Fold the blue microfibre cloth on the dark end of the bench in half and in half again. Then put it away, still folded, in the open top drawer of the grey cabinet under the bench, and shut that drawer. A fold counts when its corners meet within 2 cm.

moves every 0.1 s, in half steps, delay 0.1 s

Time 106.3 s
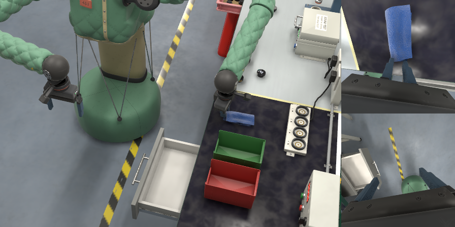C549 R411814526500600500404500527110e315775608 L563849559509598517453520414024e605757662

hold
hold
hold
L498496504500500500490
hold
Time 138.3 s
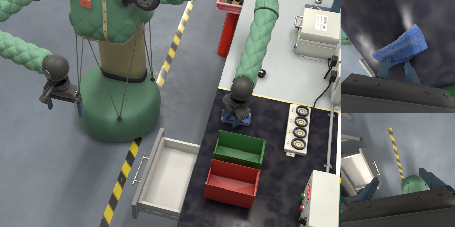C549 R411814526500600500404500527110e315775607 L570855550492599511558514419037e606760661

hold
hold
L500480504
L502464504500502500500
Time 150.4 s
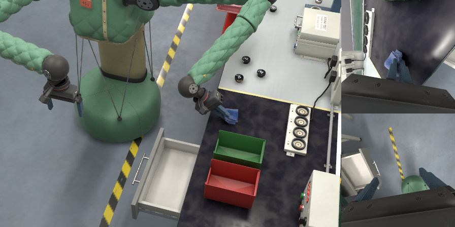C549 R411814526500600500404500527110e315775607 L566850554574567489434575509008e601760647

hold
hold
L494470504
L486444504500502502500
L462428499500508504500
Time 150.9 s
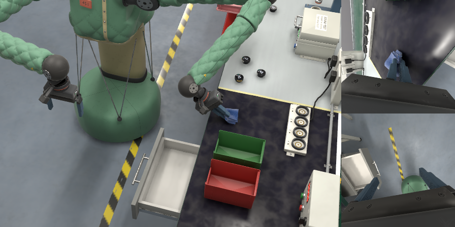C549 R411814526500600500404500527110e315775607 L565847554574567489434574510008e601758648

L436430492500516504500
L411452481502524504500e467462457
L397480469502532504500e454456439
L397494455502536502500e448458430
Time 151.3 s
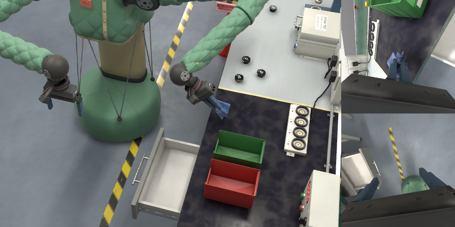C549 R411814526500600500404500527110e315775607 L550836551570569480434573519008e595750643

L410498447500538502500e450464436
L424498440500538502500e454472443
L432498434500540502500
L438500426500542502500
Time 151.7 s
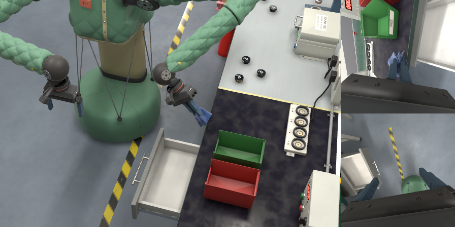C549 R411814526500600500404500527110e315775607 L533836539562569463441572536008e586743632

R500496502 L440500424500542500500
L440500422498542500497
L438500424498542500500
L442502428500540500500
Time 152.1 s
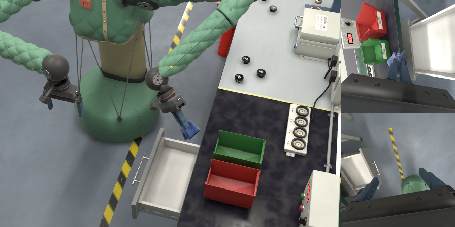C549 R411814526500600500404500527110e315775607 L520837523548569446454572552008e579740624

L444508430500540500500
L452526437498536502500
L464548447498528502500
L479576463500518500500
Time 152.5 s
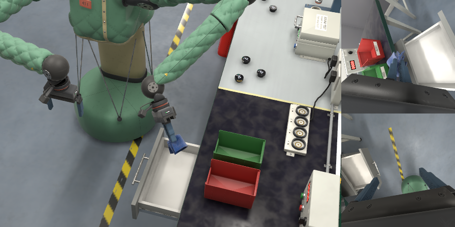C549 R411814526500600500404500527110e315775607 L508841509532569436468572562008e573742617

L493598476
L502612486
L504614490
R498496504 L504610492
